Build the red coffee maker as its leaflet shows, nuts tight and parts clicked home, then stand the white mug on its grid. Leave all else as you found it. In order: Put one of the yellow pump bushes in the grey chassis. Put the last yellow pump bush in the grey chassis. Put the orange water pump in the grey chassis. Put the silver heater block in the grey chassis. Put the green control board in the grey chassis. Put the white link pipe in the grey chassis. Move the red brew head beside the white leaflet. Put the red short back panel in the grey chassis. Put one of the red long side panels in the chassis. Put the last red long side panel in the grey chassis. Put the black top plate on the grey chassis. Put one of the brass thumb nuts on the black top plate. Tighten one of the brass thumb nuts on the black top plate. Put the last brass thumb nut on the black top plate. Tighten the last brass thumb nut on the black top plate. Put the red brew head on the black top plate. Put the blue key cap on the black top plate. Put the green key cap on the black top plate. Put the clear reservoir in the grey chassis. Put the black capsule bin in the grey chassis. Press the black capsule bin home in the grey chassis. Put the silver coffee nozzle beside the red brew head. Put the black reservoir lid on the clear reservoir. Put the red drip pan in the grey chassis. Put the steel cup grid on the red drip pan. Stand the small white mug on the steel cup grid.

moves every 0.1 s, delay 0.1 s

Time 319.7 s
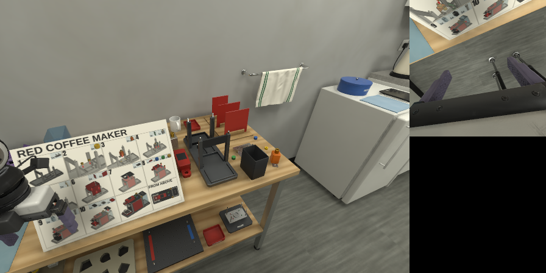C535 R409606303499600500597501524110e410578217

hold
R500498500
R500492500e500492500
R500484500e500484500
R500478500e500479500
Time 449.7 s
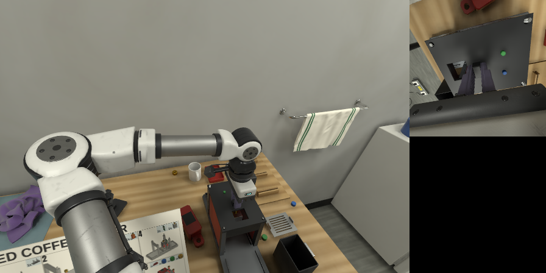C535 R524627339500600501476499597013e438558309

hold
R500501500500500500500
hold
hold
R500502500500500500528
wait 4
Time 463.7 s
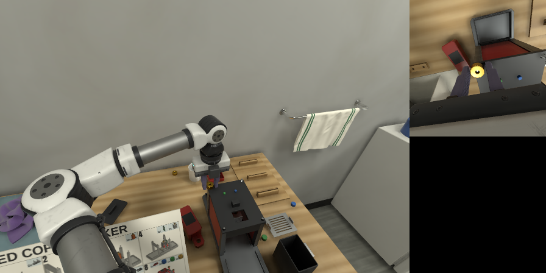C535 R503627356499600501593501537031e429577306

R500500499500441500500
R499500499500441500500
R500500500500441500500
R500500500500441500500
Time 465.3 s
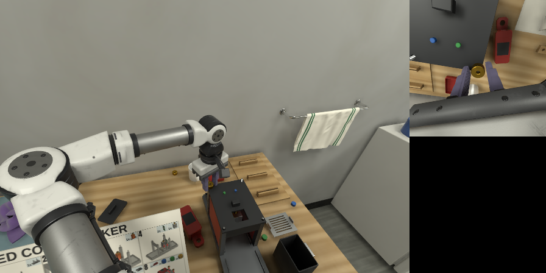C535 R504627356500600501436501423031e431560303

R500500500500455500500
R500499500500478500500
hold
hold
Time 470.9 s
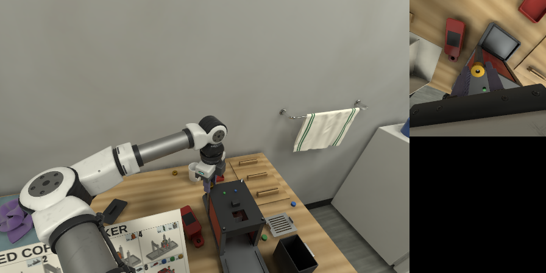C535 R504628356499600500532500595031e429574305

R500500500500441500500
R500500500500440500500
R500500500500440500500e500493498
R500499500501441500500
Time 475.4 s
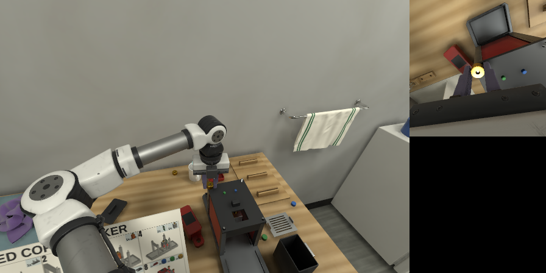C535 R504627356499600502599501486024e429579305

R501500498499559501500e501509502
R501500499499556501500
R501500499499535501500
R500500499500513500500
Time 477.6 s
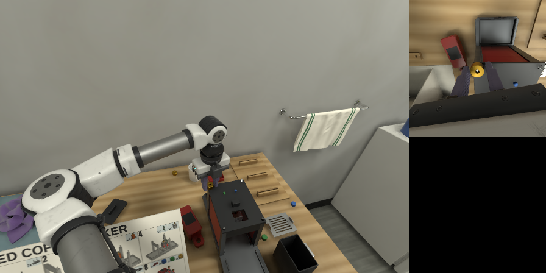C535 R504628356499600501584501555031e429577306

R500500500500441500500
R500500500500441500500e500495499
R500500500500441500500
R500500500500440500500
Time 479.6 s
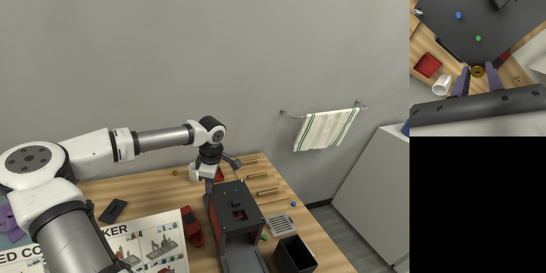C535 R504628356500600501474501403031e431558302

R500500500500500500469
hold
hold
hold
hold
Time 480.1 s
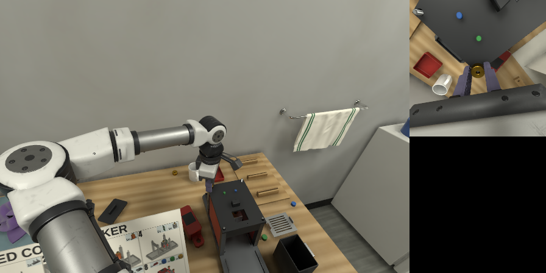C535 R504628356500600501474501403024e431558302

hold
R500500500500504500500
R500500500500525500500
R500500500500547500500
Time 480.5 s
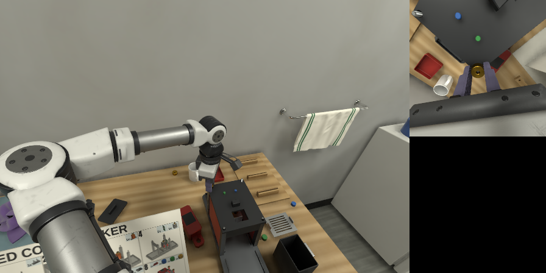C535 R504628356500600501460501409024e431559303

R500500500500557500500e496516502
R500500500500559500500
R500500500500560500500
R500500500500560500500
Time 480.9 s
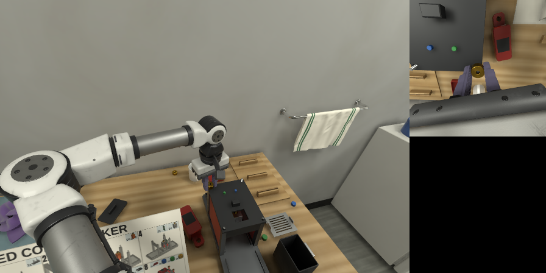C535 R504628356500600501408500461024e430564303

R501500500500559500500
R501500500499559500500
R501500500499560500500
R501500500500560500500
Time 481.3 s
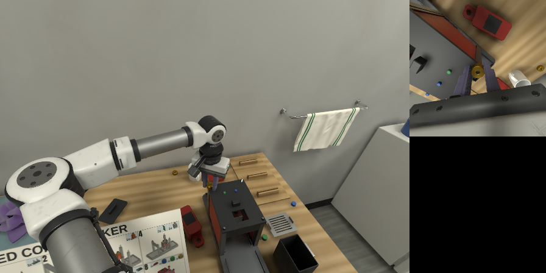C535 R503628356499600500418499557024e429569304

R501500500500559499500
R502500500499559499500
R502500500499560500500e500512503
R502500499499560500500
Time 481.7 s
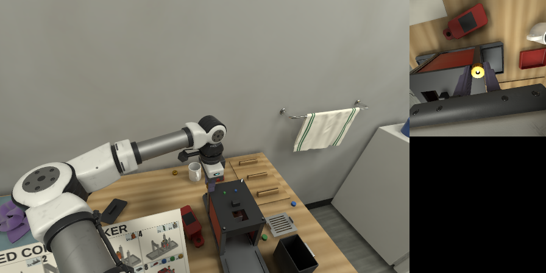C535 R503628356499600500481499598024e429572305

R502500499499559499500
R502500499499559499500
R502500499499560500500
R502500499499560500500
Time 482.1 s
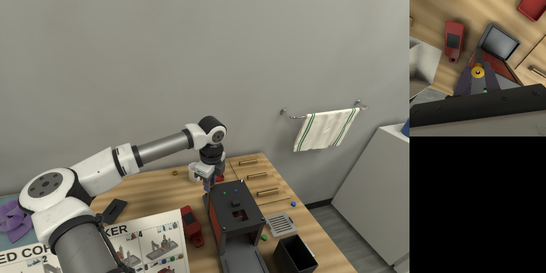C535 R503628356499600501564500577024e429576305

R502500498499559500500
R501500498499559500500
R501500498499560501500
R501500498499560501500
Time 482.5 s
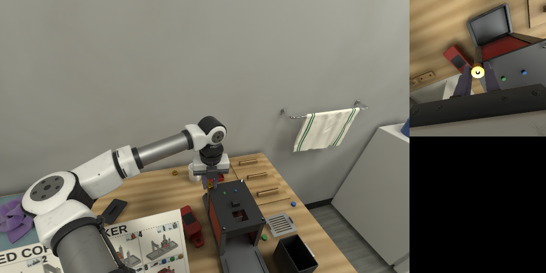C535 R503628356499600502599501487024e429579305

R501500498499560501500e500507501
R501500498499555501500
R501500498499535501500
hold
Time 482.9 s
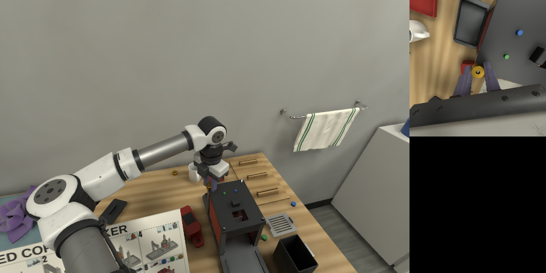C535 R504628356499600501567501426024e429581306

R500500499
R500500499500500500500
hold
R500500499500500500510
R500500499500500500507
hold
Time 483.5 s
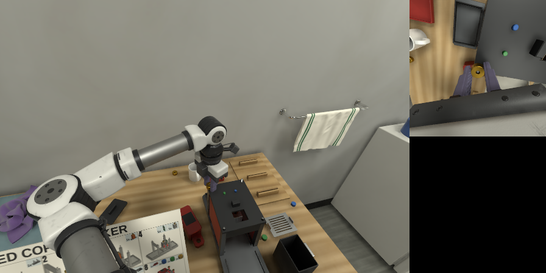C535 R504628356499600501563501422024e429582306

hold
R500500499500495500500
R500500500500475500500
R500500500500453500500
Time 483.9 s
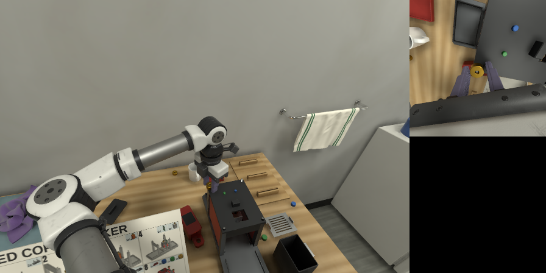C535 R504628356499600501569501427031e429581306

R500500500500443500500
R500500500500441500500e500497500
R500500500500441500500
R500500500500441500500
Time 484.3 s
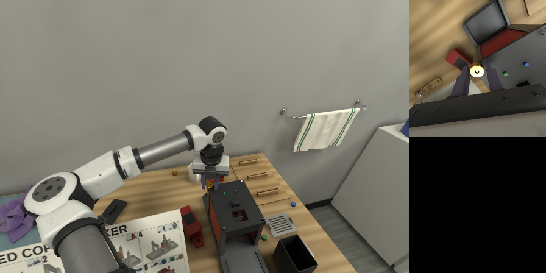C535 R504628356499600501600501503031e429580306

R500500500500440500500
R500500500500440500500
R500500500500441500500
R500499500500441500500
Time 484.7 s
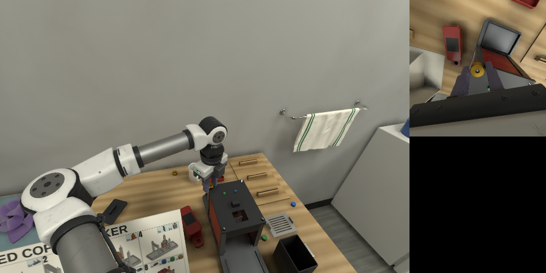C535 R504628356499600500561501579031e429577306

R500499500500441500500e500496499
R500500500500441500500
R500500500500441500500
R500500500500441500500
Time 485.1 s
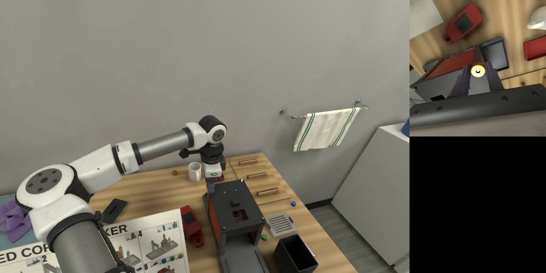C535 R504627356500600500467500594031e429573305

R500500500500441500500
R500500500500441500500e500492498
R500500500500440500500
R500500500500440501500
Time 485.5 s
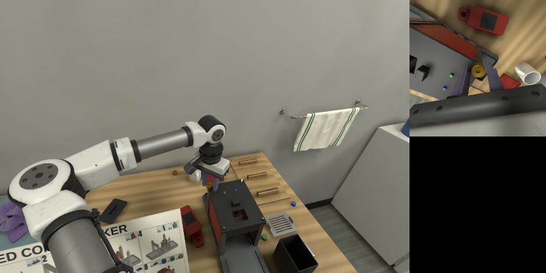C535 R504628356500600500410500544031e429570304

R500500500500441501500e500491498
R500500500501441500500
R500500500501441500500
R500500500500441500500
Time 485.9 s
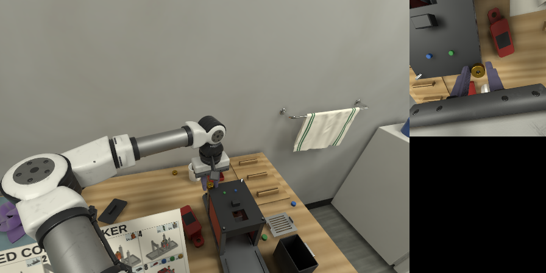C535 R504628356500600501415501448031e430564303

R500500500500441500500
R500500500500445500500
R500500500500465500500
hold
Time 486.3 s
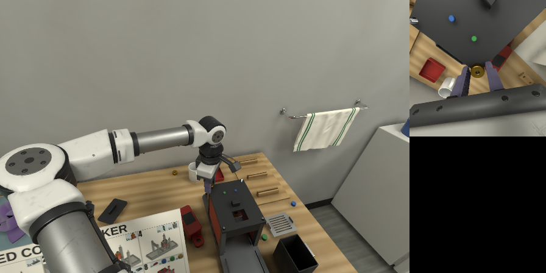C535 R504628356500600501472501404031e431558302

hold
hold
R500500500500500500469
hold
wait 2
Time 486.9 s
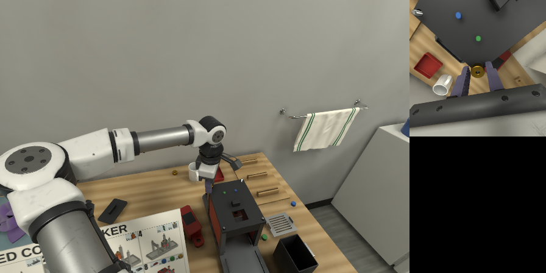C535 R504628356500600501473501404031e431558302

hold
hold
R500500500500513500500e498507501
R500500500500537500500
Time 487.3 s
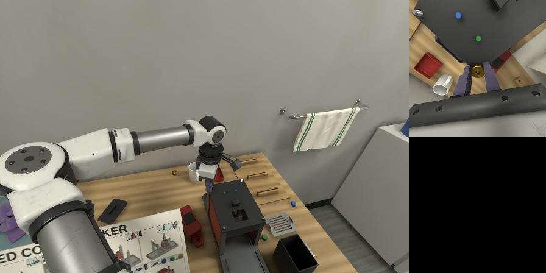C535 R504628356500600501466501406024e431559303

R500500500500554500500
R500500500500559500500
R500500500500559500500
R500500500500559500500
